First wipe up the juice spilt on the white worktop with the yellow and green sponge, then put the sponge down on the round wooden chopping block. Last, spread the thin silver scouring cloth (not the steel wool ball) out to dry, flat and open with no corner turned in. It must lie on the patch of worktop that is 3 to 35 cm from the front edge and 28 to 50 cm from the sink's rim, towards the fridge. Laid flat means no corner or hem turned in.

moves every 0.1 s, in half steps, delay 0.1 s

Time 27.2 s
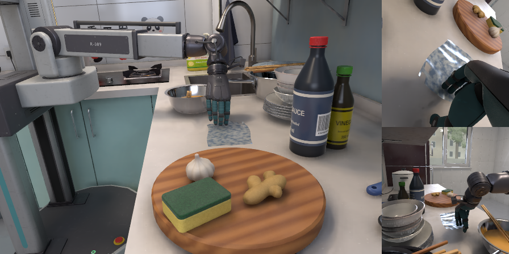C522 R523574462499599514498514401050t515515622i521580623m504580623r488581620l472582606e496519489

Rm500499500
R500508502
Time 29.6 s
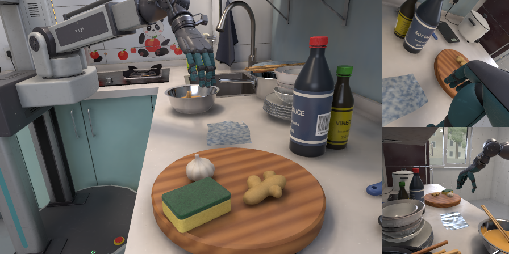C522 R506537434499600501548501412080t515500622i521595622m504595623r488595620l472595602e468491468

hold
R504502502
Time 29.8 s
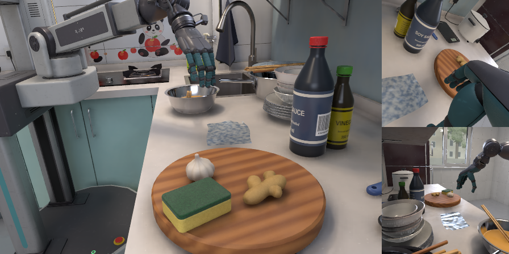C522 R506537434499600501548501412080t515500622i521595622m504595623r488595620l472595602e468491468

hold
hold
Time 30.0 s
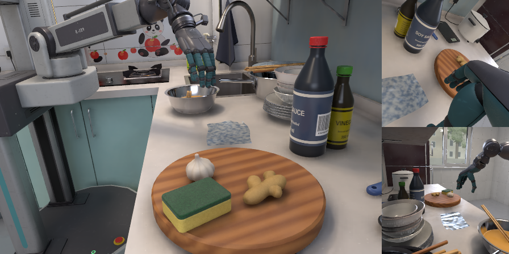C522 R506537434499600501548501412080t515500622i521595622m504595623r488595620l472595602e469491468

hold
hold
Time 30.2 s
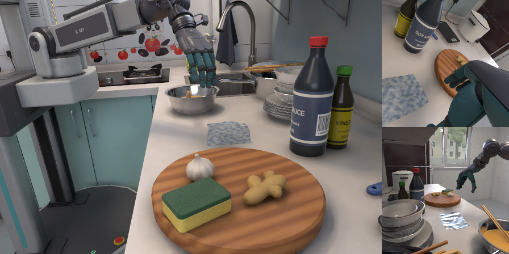C522 R506537434499600501548501412080t515500622i521595622m504595623r488595620l472595602e469491468

hold
hold
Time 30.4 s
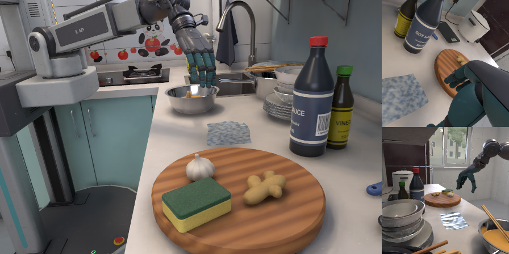C522 R506537434499600501548501412080t515500622i521595622m504595623r488595620l472595602e469491468

hold
hold
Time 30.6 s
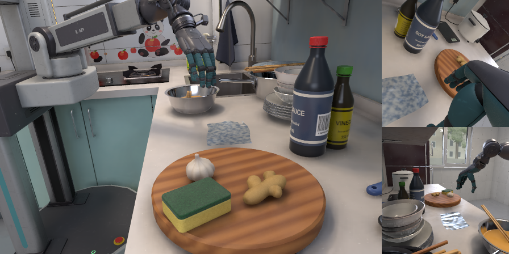C522 R506537434499600501548501412080t515500622i521595622m504595623r488595620l472595602e469491468

hold
hold
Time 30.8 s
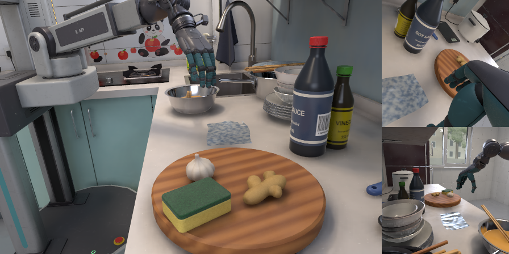C522 R506537434499600501548501412080t515500622i521595622m504595623r488595620l472595602e469491468

hold
hold
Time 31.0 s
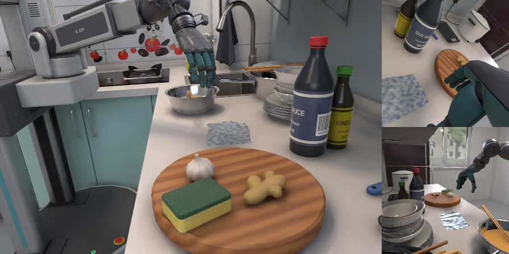C522 R506537434499600501548501412080t515500622i521595622m504595623r488595620l472595602e469491468

hold
hold
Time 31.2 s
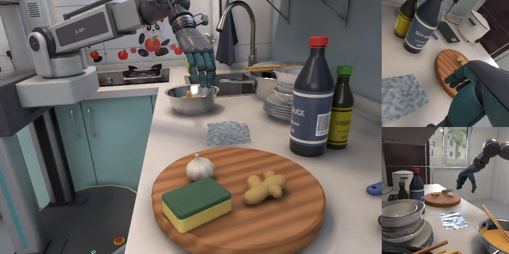C522 R506537434499600501548501412080t515500622i521595622m504595623r488595620l472595602e469491468

hold
hold
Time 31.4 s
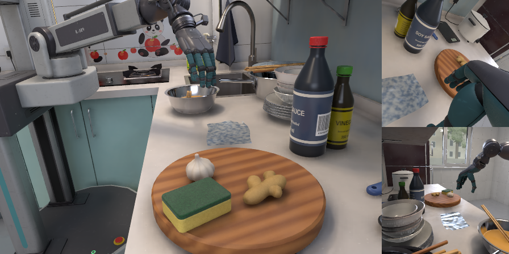C522 R506537434499600501548501412080t515500622i521595622m504595623r488595620l472595602e469491468

done
